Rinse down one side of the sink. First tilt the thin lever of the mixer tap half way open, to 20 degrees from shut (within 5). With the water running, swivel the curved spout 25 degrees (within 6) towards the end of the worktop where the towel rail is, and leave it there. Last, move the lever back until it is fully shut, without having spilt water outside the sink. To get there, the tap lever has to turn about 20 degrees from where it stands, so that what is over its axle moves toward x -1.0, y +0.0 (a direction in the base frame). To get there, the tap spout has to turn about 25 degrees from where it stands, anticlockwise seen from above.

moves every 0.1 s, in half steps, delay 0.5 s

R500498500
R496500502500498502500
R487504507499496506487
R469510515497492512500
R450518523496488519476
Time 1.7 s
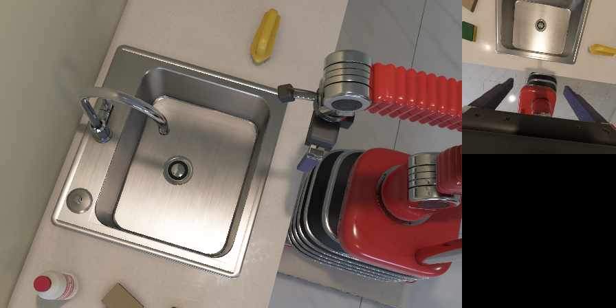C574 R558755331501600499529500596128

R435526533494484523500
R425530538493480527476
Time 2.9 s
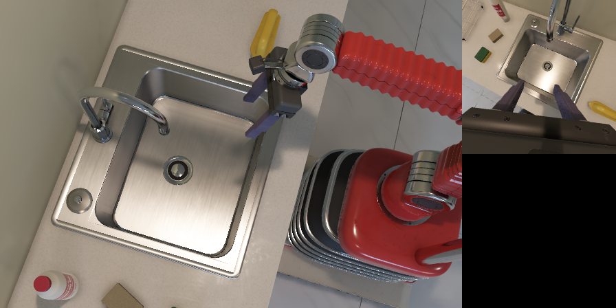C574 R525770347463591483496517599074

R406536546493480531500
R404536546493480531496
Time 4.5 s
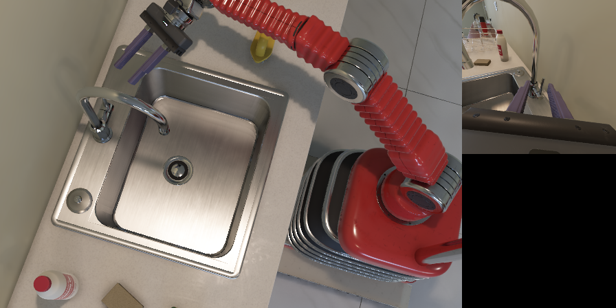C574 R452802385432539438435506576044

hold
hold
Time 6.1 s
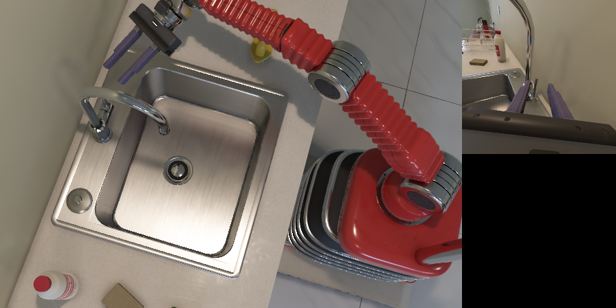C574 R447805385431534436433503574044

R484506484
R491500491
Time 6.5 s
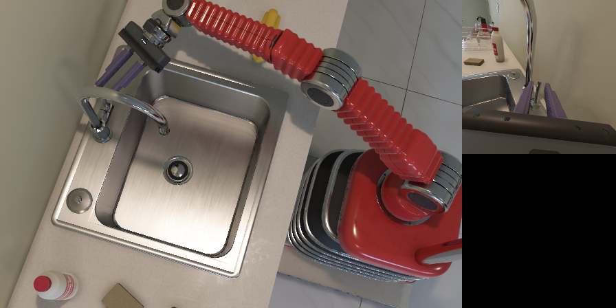C574 R439811376431534436433503574028

hold
R500496500500500500480
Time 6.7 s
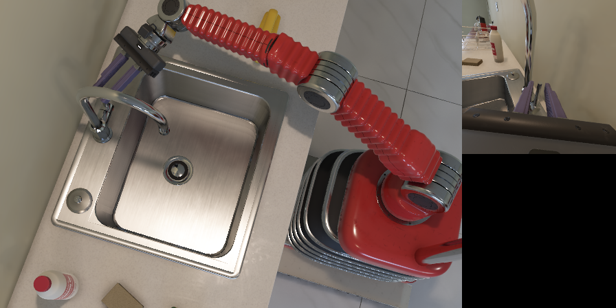C574 R437812373431534436433503574028

R500496500
hold
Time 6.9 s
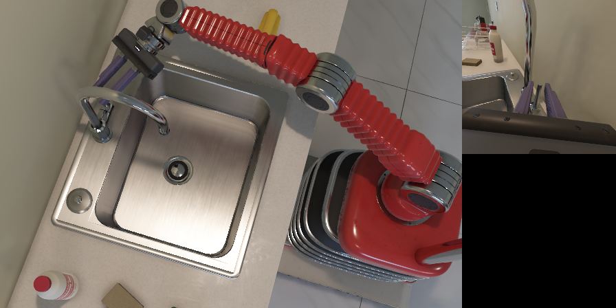C574 R436812373431534436433503574028

hold
hold
hold
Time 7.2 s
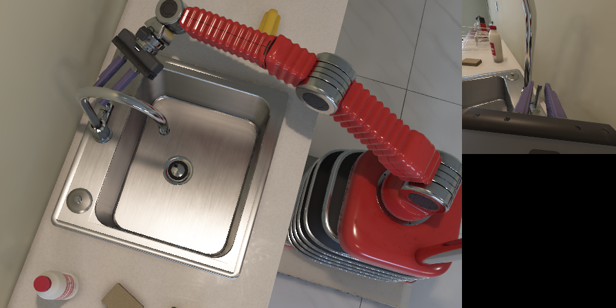C574 R436812372431534436433503574028

hold
hold
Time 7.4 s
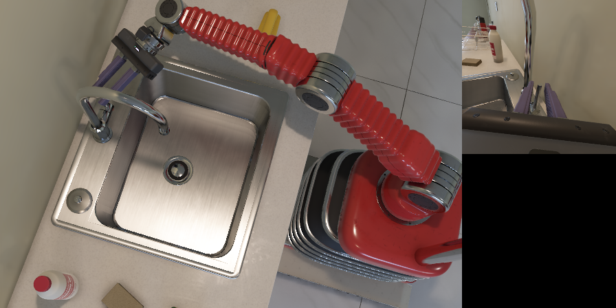C574 R436812373431534436433503574027

R502496500502500502490
hold
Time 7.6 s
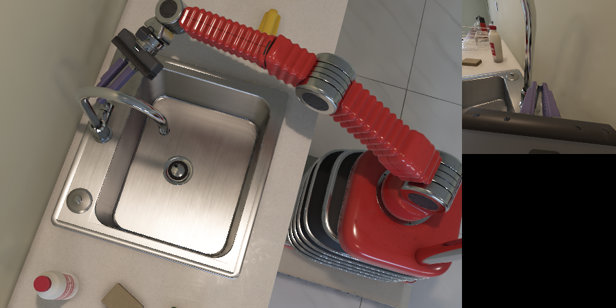C574 R436812372431534436433503574012

hold
hold
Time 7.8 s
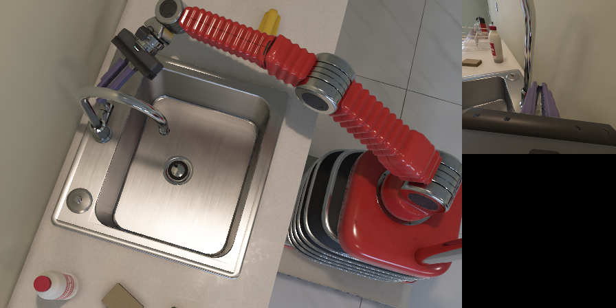C574 R436812372431534436433504574011

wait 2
R504496500503500506500
R506496497505500510500
R512496497506500518500
R516496494508500523500
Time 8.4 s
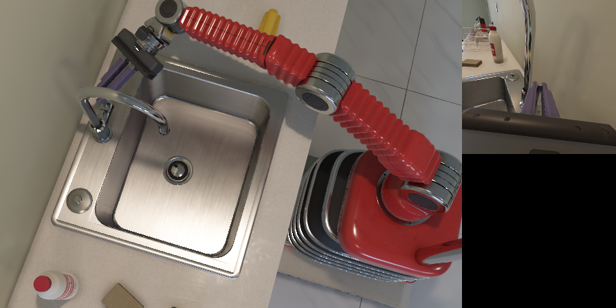C574 R436812372431534436433504574011

R519498494509500527500
R519498494511500527500
R519500494511500527500
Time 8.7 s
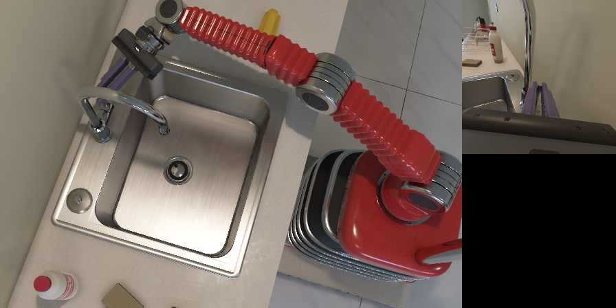C574 R436812372431533436433504574011

R518500494511498525500
R514500495508498519500
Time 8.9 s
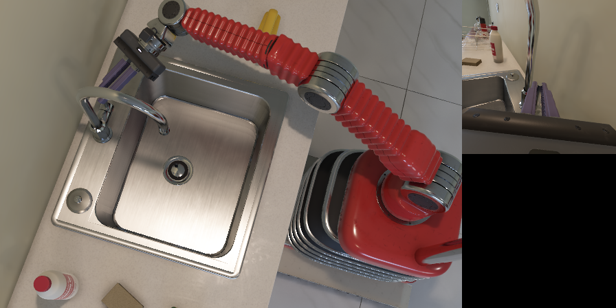C574 R437812372429531436433499574011

R510500495505500514517
R506498497505500508500
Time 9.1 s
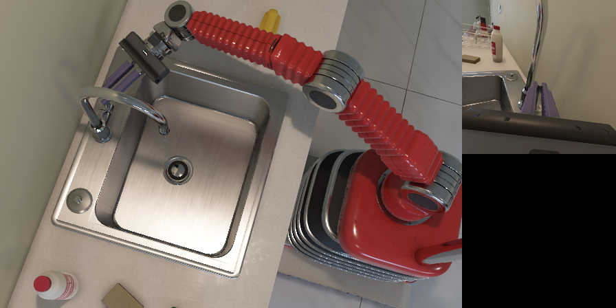C574 R439812372427526437434491574011

R502498498
hold
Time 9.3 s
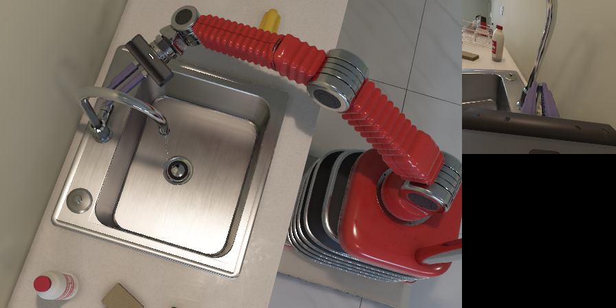C574 R441812371424521438435483574011

R502496498502500502500
R502496500
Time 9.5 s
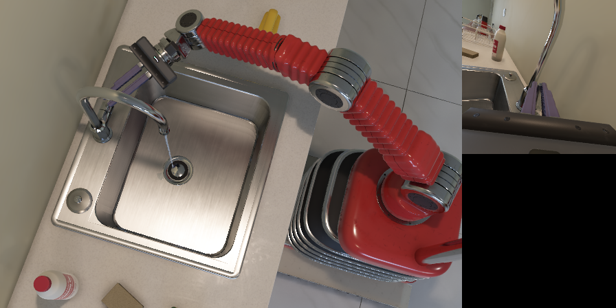C574 R442813371423517438436477573011

hold
hold
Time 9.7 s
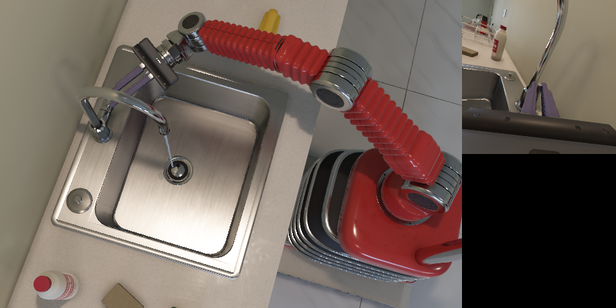C574 R443813370422515439437474573013

hold
R509494507
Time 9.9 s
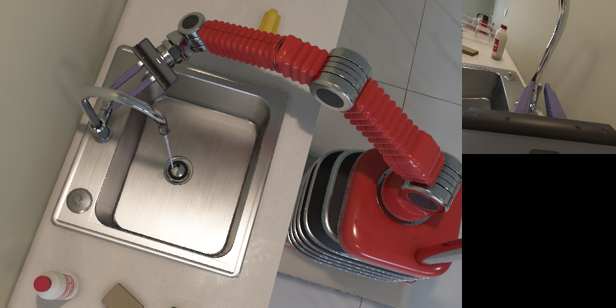C574 R443813370423515439437473573028

R522492514500500500511
R543486528
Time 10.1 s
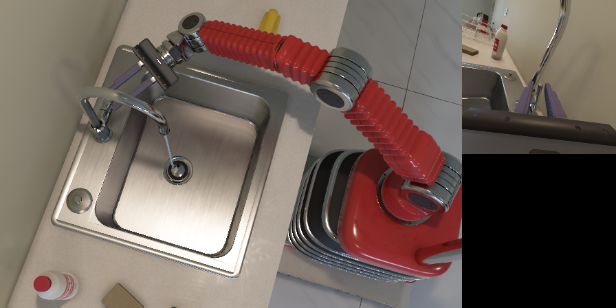C574 R443813370422515439437472573028

R560480536498502498518
R577468528496506496500
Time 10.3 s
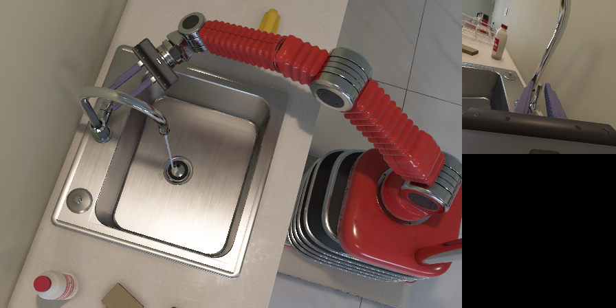C574 R443813370422515439437472573028

R587458505495512492500
R586448477493516491500
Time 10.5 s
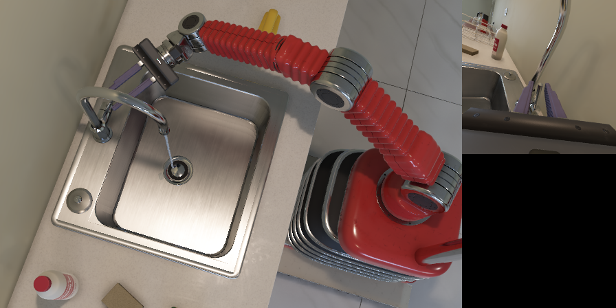C574 R444813371422515439437472573028

R578444458491518489500
R573444446491520487500
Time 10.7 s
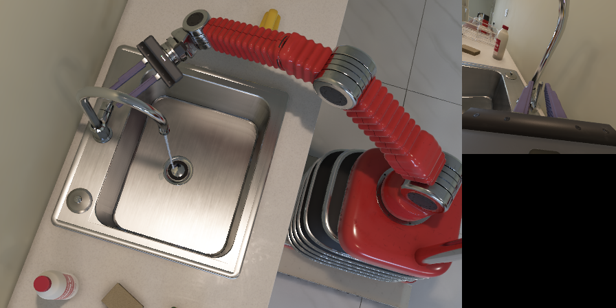C574 R447812373422515439437472573030

R573444444491520487500
R573444444491520487500
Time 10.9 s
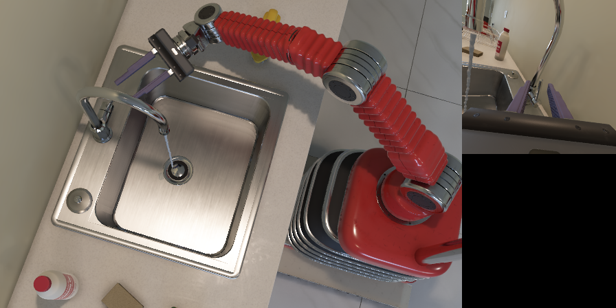C574 R455810377421515440439474575046

R571444443491520487500
R568444441491520487500
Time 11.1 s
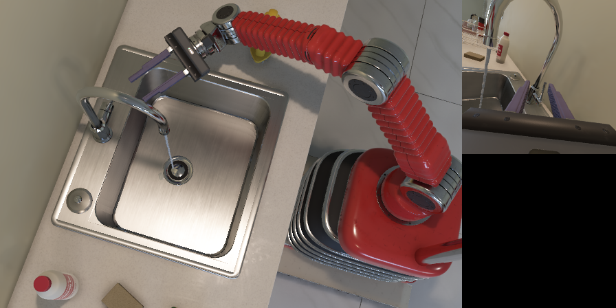C574 R464805375418516445442478579046

R558448440491520489500
R518464438491516491500
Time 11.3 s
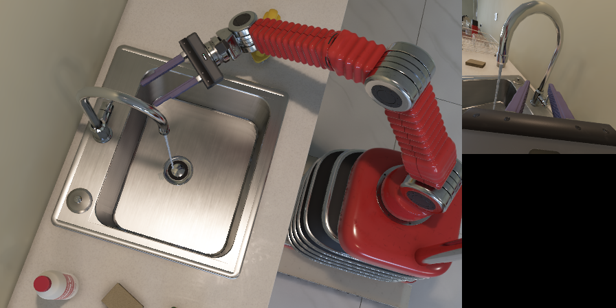C574 R471799370415517450448483584046

R474484440493512493500
R447502455495506494500
